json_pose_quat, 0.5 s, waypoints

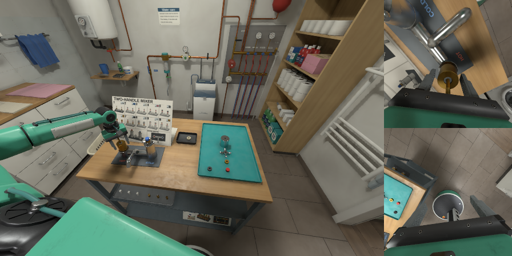R 420 -421 1142, 0 0 -100, -57 -82 0, 110. L 468 595 918, 0 0 -100, -86 51 0, 62. Base. Camera 133 30 1478, 71 26 -65, 35 -94 0
{"right": {"position": [0.420, -0.421, 1.142], "rotation": [0.001, -0.954, 0.299, -0.001], "gripper": 0.110}, "left": {"position": [0.468, 0.595, 0.918], "rotation": [0.000, -0.494, 0.869, -0.002], "gripper": 0.062}, "base": [0.000, 0.000, 0.000]}

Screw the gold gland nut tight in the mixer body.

{"left": {"position": [0.467, 0.595, 0.918], "rotation": [0.001, -0.874, 0.486, -0.001]}}
